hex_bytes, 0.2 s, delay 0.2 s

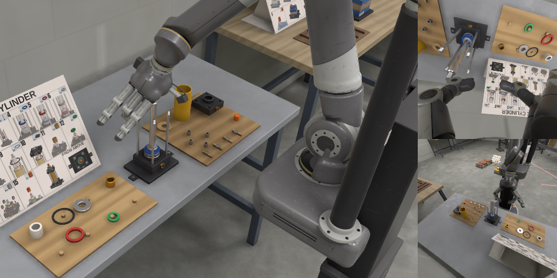R -117 841 1182, -34 92 20, -49 1 -87, 48, tips 0 -37 158, 30 124 157, 0 35 161, -30 125 157. Base. Camera 1101, 6 62 79, 100 -10 0

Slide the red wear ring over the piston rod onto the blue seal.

84DA049257B2841727ADB800800800800800800800800800800800800800800800
